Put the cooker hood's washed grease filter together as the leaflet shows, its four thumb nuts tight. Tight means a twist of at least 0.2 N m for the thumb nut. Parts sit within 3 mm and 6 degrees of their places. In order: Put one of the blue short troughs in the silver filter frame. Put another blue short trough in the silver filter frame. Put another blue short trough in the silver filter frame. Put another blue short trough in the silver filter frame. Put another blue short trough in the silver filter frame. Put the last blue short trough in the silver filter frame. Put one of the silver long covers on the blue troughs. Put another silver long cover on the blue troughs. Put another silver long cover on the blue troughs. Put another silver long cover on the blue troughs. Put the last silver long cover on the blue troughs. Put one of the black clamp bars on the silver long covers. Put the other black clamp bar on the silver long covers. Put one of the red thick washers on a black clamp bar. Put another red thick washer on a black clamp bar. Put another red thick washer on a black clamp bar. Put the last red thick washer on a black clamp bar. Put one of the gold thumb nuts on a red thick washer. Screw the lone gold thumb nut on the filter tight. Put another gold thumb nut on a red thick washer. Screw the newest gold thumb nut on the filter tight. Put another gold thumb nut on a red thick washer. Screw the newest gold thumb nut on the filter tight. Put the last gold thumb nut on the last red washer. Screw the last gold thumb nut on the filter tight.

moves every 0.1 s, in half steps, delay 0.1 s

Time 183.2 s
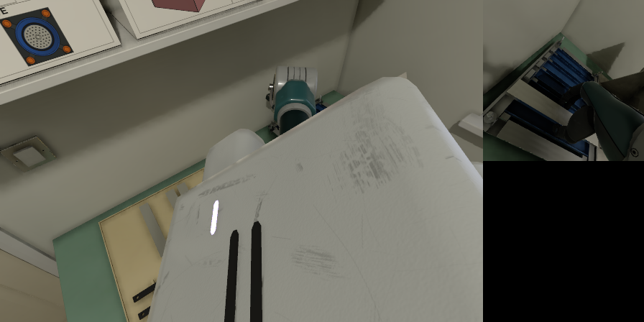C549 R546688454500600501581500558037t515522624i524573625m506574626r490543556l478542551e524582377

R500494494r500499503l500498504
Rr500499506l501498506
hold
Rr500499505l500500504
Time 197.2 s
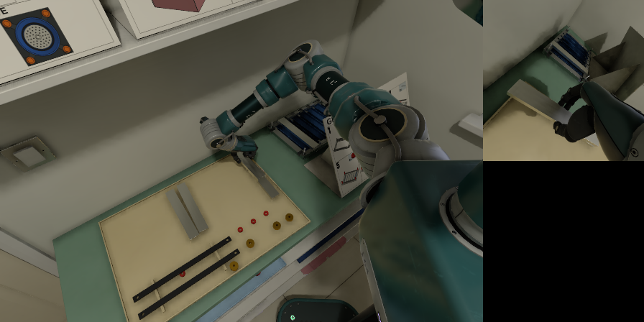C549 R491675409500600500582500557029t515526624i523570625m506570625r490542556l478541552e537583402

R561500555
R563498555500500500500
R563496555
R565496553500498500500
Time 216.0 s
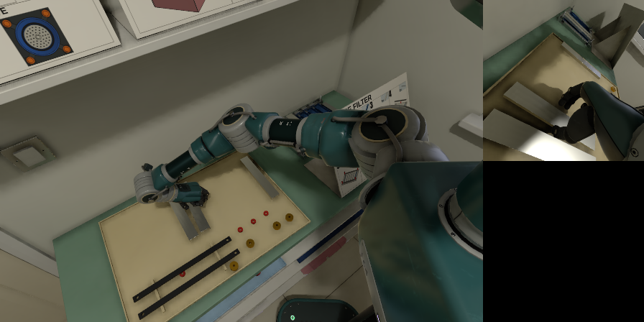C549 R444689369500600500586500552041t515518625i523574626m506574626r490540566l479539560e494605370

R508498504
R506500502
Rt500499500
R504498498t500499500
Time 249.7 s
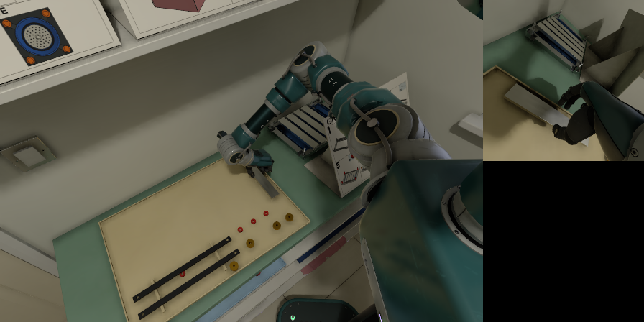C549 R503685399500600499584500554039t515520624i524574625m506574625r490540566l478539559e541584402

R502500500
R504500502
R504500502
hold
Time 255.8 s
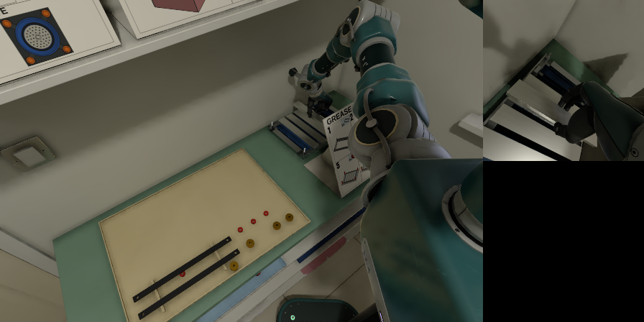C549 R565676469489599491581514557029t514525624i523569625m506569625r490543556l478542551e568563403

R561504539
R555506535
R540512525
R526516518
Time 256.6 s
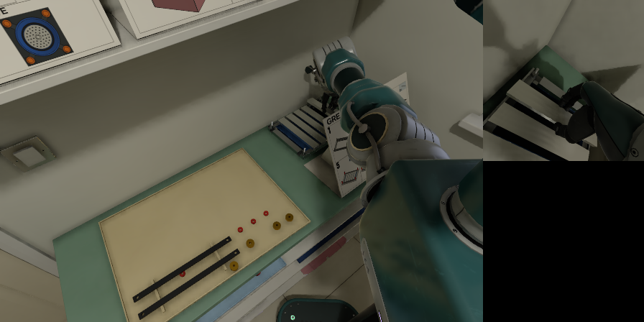C549 R583683482489599491581514557029t514525624i523569625m506569625r490543556l478542551e553582404

R500508492
hold
hold
hold
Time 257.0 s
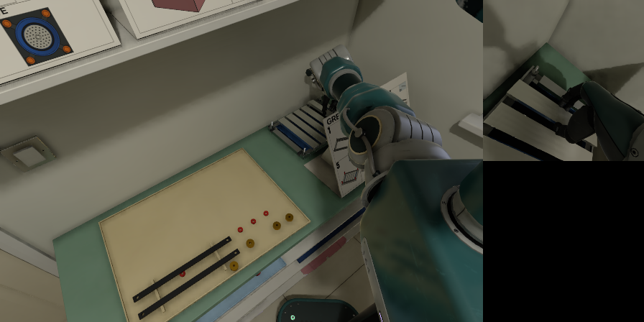C549 R583685482489599492581514557029t514525624i523569625m506569625r490543556l478542551e553587403

hold
R500496490
R502498488t502517496
R500498488
hold
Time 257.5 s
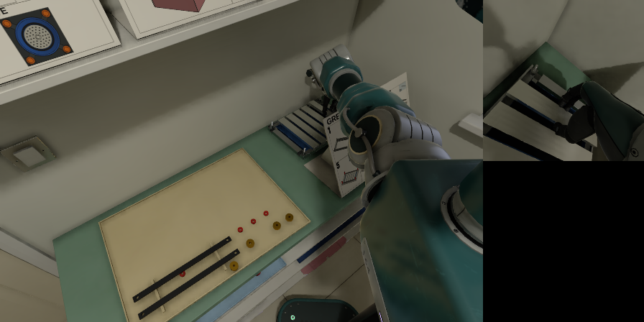C549 R584686482489599491581514557029t514525624i523569625m506569625r490543556l478542551e553587403

hold
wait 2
Re506508498
hold
R498494494500500498500
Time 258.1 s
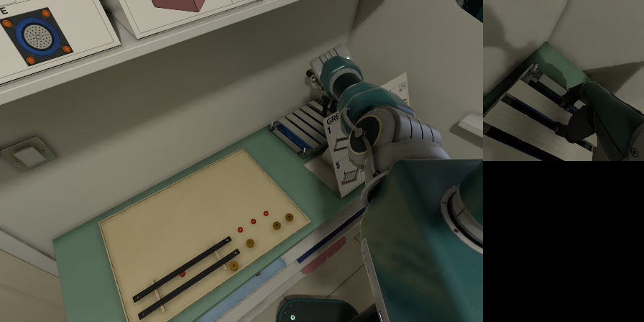C549 R584686482489599491581514557029t514525624i523569625m506569625r490543556l478542551e553587403

R496498492
hold
R498498492
R498498492e508512498
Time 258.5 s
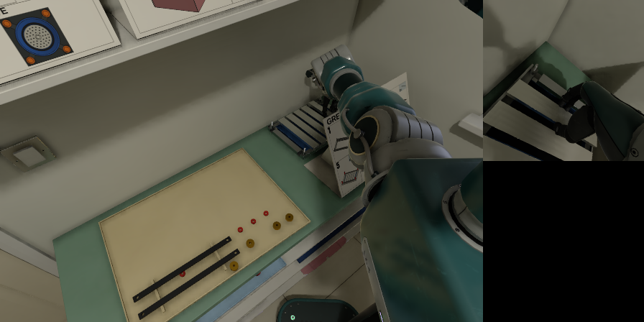C549 R584686482490599491581513557029t514525624i523569625m506569625r490543556l478542551e553587403

R496500492e508512498
Re506512498
hold
hold
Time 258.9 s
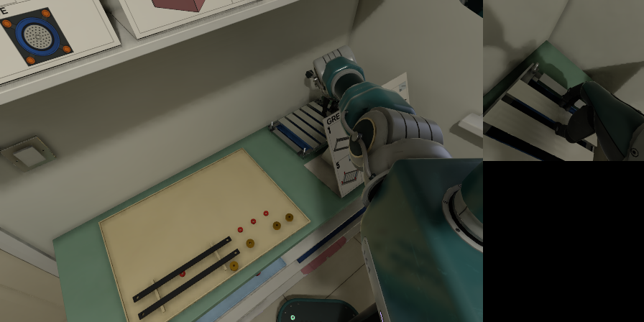C549 R584687481490599491581513557029t514525624i523569625m506569625r490543556l478542551e554588403

hold
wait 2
R498496492t501508498i500496499m500496498
Rt499500500i500499500m500499500
Rt500499500i500501500m500501500
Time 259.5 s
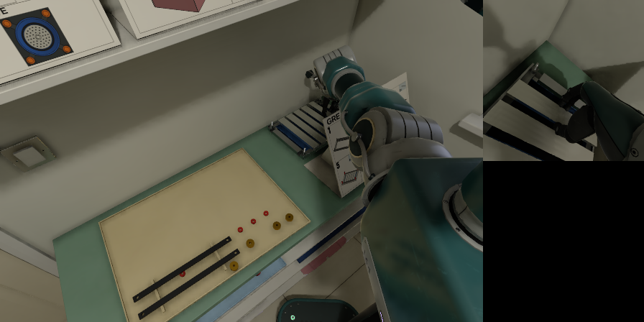C549 R583687481490599491581513557030t514525624i524569625m506570625r490543556l478542551e554588403

Rt500499500i500502500m500502500
Rt500499500i500502500
Rt500498500m500502500r500499501l500499501
Rt501498500r500499502l500500503
Rr500498506l501498505
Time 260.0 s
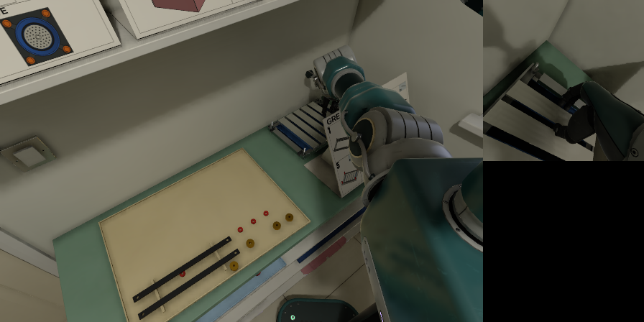C549 R583686481490599491581513557033t514523624i524571625m506572625r490543556l478542551e554587403

R498494494
hold
Rr500500502
R498496492r500500502l500500502
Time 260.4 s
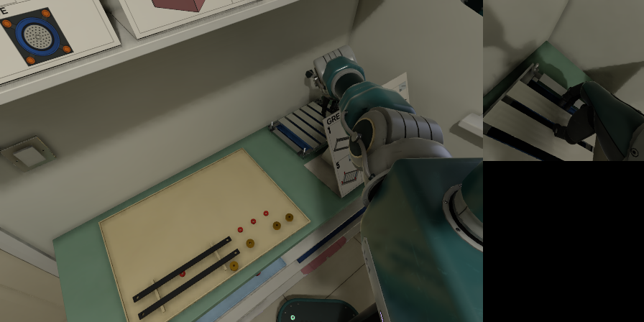C549 R583686482490599491581513557035t515522624i524572625m506572625r490541562l479540556e554587403

hold
Rr500500502
Rr500500502l500500501
hold
R498490492
R496484492l500499501
R496474492500500500500
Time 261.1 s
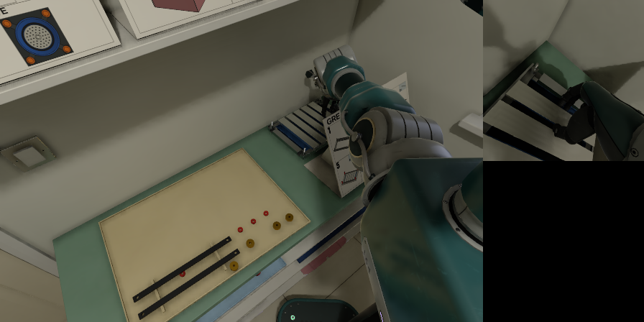C549 R583686481490599491581513557035t515522624i524572625m506572625r490541565l478540558e554587403

R494470490i500501500r500500501
R494464488
R492464488l501500500
R492468490
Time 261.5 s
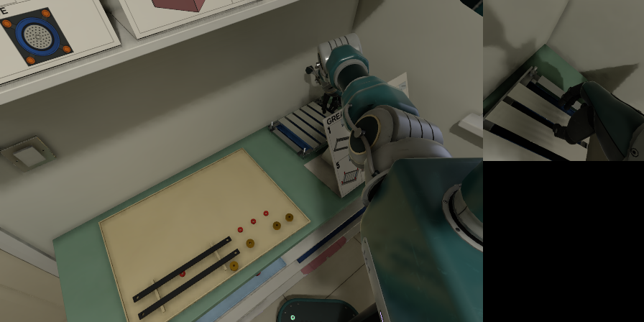C549 R583681481490599491581513557035t515522624i524572625m506572625r490540566l478539559e556579404

R492476490
R494486490
hold
hold
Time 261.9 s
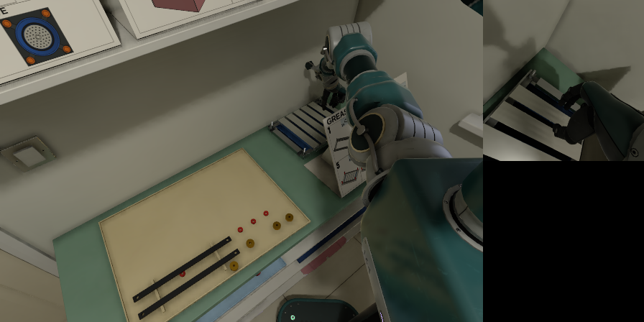C549 R582676480490599491581513557035t515522624i524572625m506572625r490540566l479539559e558573404

hold
hold
R488494480502502498500t500502500i500498500m500497500
R471490466502506496500t500501500i500499500m500499500
R453486453504510494500t501507499i500497499m500497499r500500499l500500499
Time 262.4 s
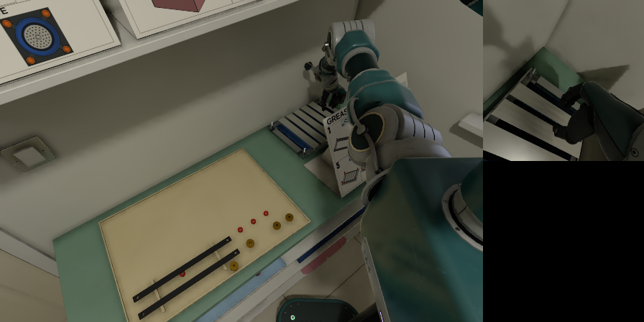C549 R580676479490599492582512556034t515523624i524572625m506571625r490540566l479539559e559571404

R443484443506512492500t500503500i500497500m500497500r501500500l500500501
R435484439508512490500t500503500i500498500m500497500l500501500
R431486437508512490500t500498501i500501501m500500501l500500501
R431490437506514492500t500500501i500500501m500499500
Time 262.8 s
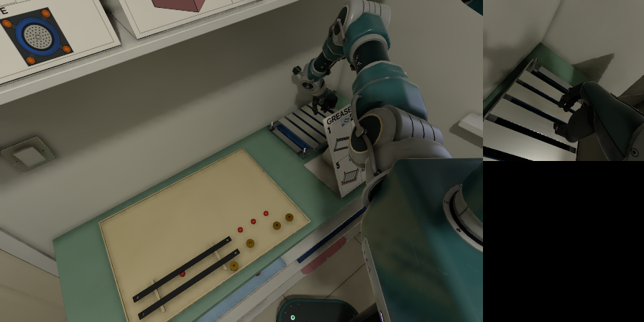C549 R568673468496600497587505550027t515526624i524569625m506568625r491540566l479539559e562561403

R433492437504518494500t501507499i500496500m500496499r499500498l500500499
R435496435502520498500t500501500i500498500m500499500r499500500l500500499
R435498431502522500500t500499500m500501500l501500500
R437498429500524500500l500500501
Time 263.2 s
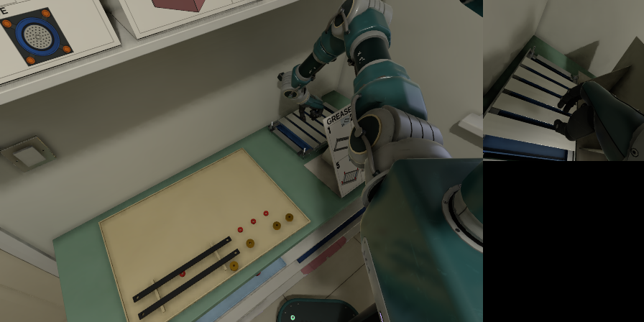C549 R554672455500600500593500538023t516529624i524567626m506566625r490540565l479539559e562558403

R437498427498524500500
R439498429498524500500
R441500431500524500500
R441500433500524500500
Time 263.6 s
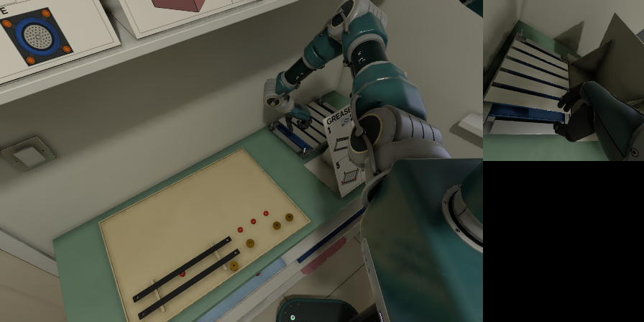C549 R540671440500600500598500521026t515526624i524568626m506568625r490540566l479539560e561560403

R441500433500524500500
R439498433498524500500
R439500431498522502500
R439500429500522502500
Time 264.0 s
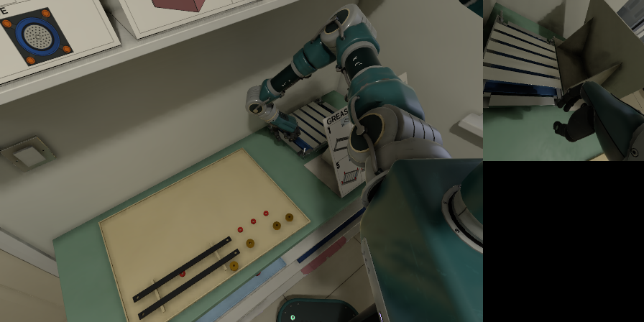C549 R527671426500600500600500503027t515526624i524568626m506568625r490540566l479539560e557566404

R439500429500524500500
R439498431500524500500
R441498431500524500500
R447496427500520500500
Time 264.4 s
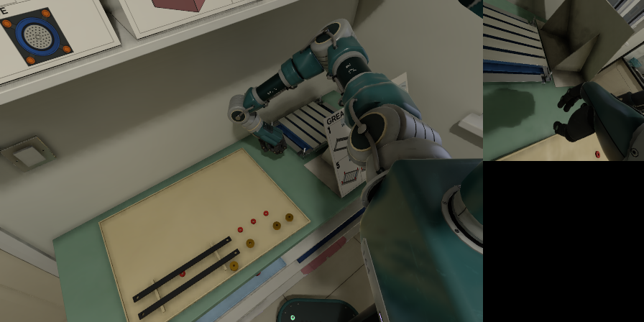C549 R514671412500600501599500486027t515526624i524568626m506568625r490540566l479539560e552573404

R453496423498518500500
R459498421500518500500
R461500419500518502500
R459500417500518502500
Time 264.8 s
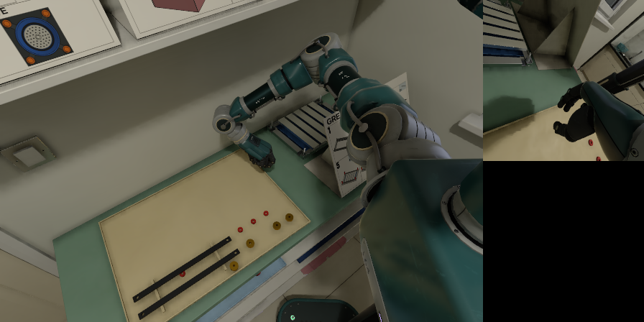C549 R503671396500600501596500472027t515526624i524568626m506568625r490540566l479539560e547580403

R457500419500518500500
R457500419498518500500
R459502419498518500500
R461502417500518500500e462528487
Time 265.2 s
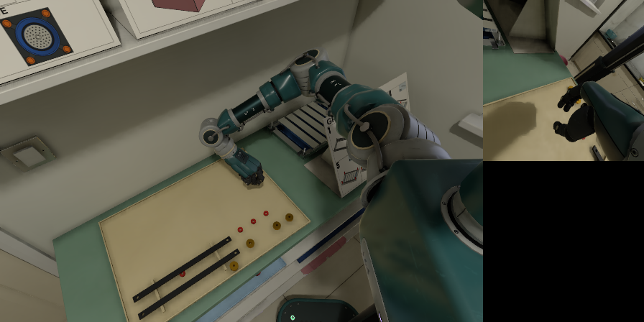C549 R493671379500600500591500460027t515526624i524568626m506568625r490540566l479539560e540587401

R461502417500518502500
R459500417500518502500
R459500417500518500500
R457500419500518500500
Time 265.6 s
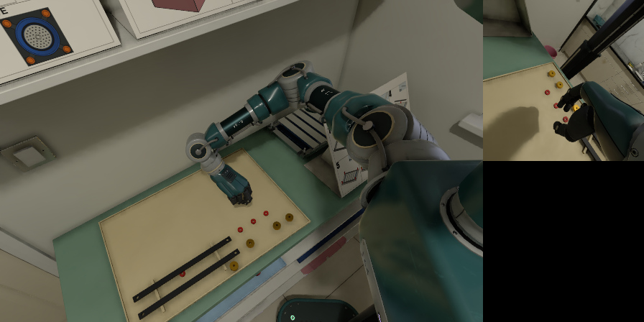C549 R484671361500600500585500448027t515526624i524568626m506568625r490540566l479539560e532594398

R457502419500518500500
R457502419500518502500
R457500419500518502500
R459498419498516502500
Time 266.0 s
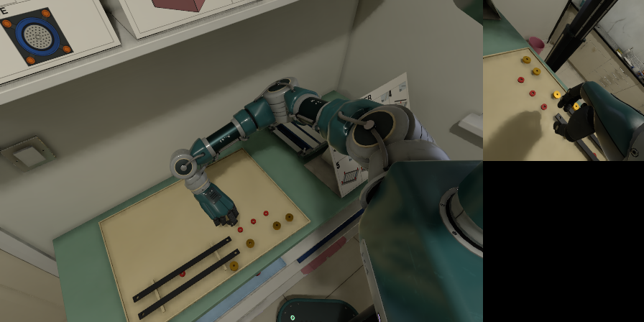C549 R474672344500600501577500437027t515526624i524568626m506568625r490540566l479539560e522601392

R459498419498516502500
R461500421500518500500
R461504421500518500500
R459504419500518502500
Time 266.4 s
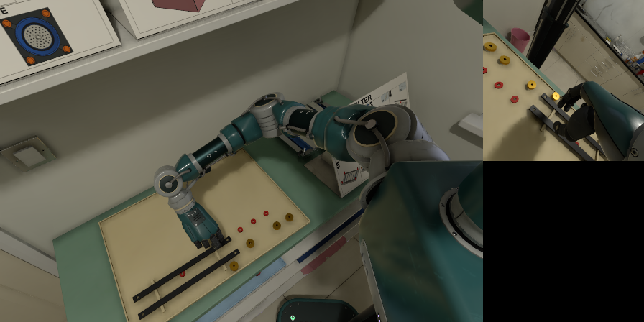C549 R465672327501600500569500427027t515526624i524568626m506568625r490540566l479539560e513607385

R457502419500518502500
R457502421500516500500
R459504425500514500500
R467504439500510502500
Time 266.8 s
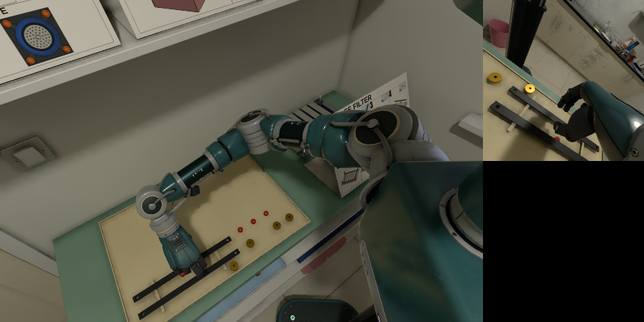C549 R455673311501600500559500420027t515526624i524568626m506568625r490540566l479539560e504612375

R479504458500506502500
R492502478
hold
R502500498
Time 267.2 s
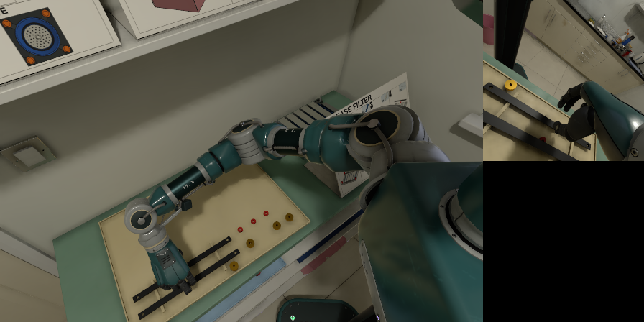C549 R451674303500600500556500417027t515526624i524568626m506568625r490540566l479539560e498614368

hold
hold
R502506498
R502522498e500520500
R502538498500502500500e500538500
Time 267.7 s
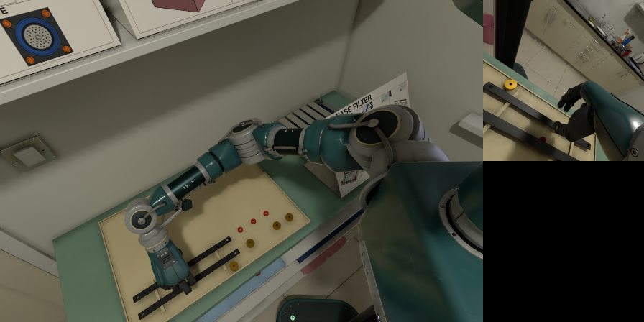C549 R451675303500600500556500417027t515526624i524568626m506568625r490540566l479539560e498614368

R502544500e500546502
R502538500e500542502
R502524498e500530500
R502508498
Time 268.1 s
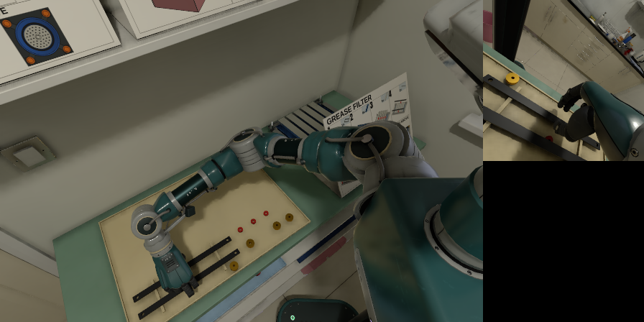C549 R451683303500600500555500417027t515526624i524568626m506568625r490540566l479539560e499623368

hold
hold
hold
hold
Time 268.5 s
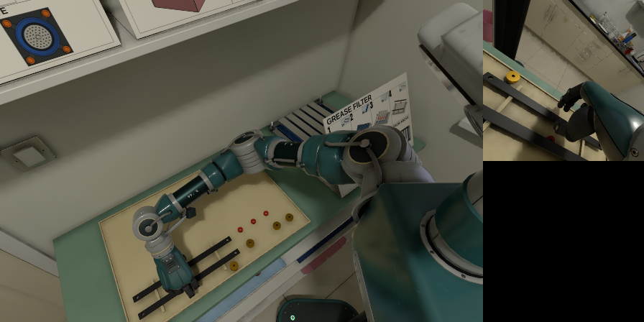C549 R451685303500600500555500417027t515526624i524568626m506568625r490540566l479539560e499624368

R504504498
R504508498
R504510500
R504510502
R504510502
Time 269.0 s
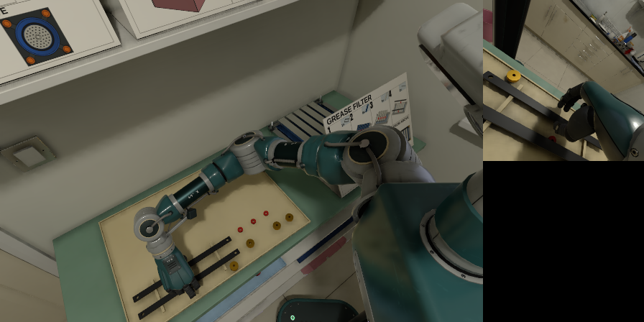C549 R451686304500600500555500417027t515526624i524568626m506568625r490540566l479539560e499625368

R502510500
R502510498
R502510498500498502500
R502510500
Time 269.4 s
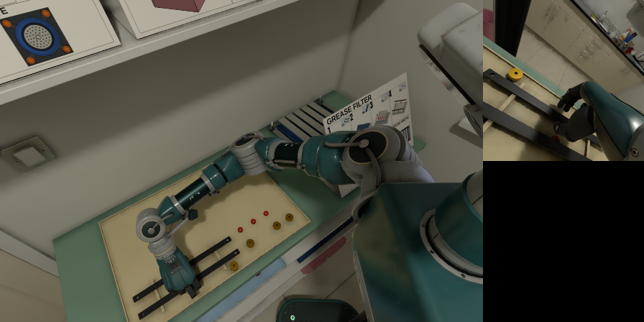C549 R451688304500600500555500417027t515526624i524568626m506568625r490540566l479539560e499626368

R502508498500500500500
R502506498
R502506498
hold
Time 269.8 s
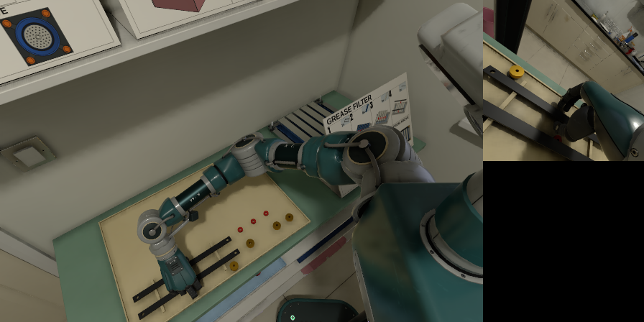C549 R451690304500600500556500417027t515526624i524568626m506568625r490540566l479539560e500626367

R502502498
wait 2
R502500498
hold
Rt500502500i500497500m500498500
Rt500505500i500494500m500495500
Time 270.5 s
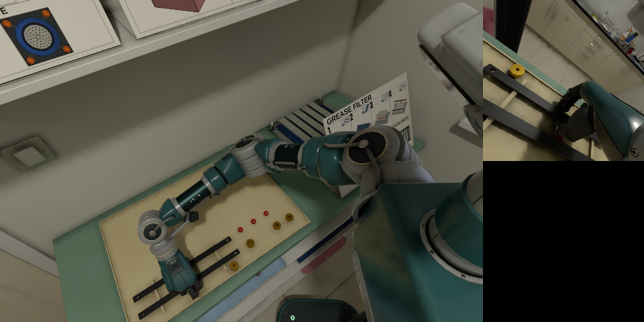C549 R451691304500600500556500417026t515526624i524568626m506568625r490540566l479539560e500627367

Rt500505500i500494500
Rt500505500i500494500m500495500
Rt500504500i500494500m500495500
Rt500504500i500493499m500495500
